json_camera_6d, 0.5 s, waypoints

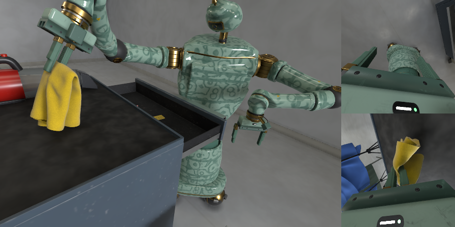R -284 -109 433, -41 91 -1, 50 23 84, 9. L 354 130 839, -8 89 45, -100 -10 2, 110. Camera 1241, 8 -89 -45
{"right": {"position": [-0.284, -0.109, 0.433], "rotation": [-0.767, -0.336, 0.546, 0.496, 0.229, 0.837], "gripper": 0.009}, "left": {"position": [0.354, 0.130, 0.839], "rotation": [-0.063, 0.449, -0.891, -0.995, -0.095, 0.022], "gripper": 0.110}}

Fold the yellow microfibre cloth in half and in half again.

{"right": {"position": [-0.284, -0.109, 0.433], "rotation": [-0.767, -0.336, 0.546, 0.494, 0.233, 0.837], "gripper": 0.005}, "left": {"position": [0.354, 0.130, 0.840], "rotation": [-0.063, 0.448, -0.892, -0.995, -0.096, 0.022], "gripper": 0.110}}
